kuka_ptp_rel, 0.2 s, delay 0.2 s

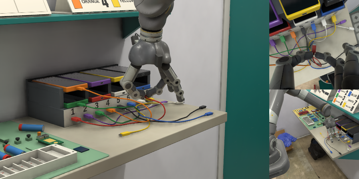R joints -57 47 -44 99 -139 -43 -55, 638 202 66, 24 -14 -96, -36 -93 4, 4, tips 0 -15 159, 30 100 174, 0 12 161, -30 98 176. Torso joints 779. Camera -204 1061 352, 70 -68 -22, -70 -72 -1

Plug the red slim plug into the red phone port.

PTP_REL {A1 2.37, A2 2.43, A3 2.58, A4 -5.93, A5 -0.36, A6 -1.83, A7 -2.13}
GRIP(0.0)
SET_index({index_x 0.0, index_y -1.2, index_z 0.5})
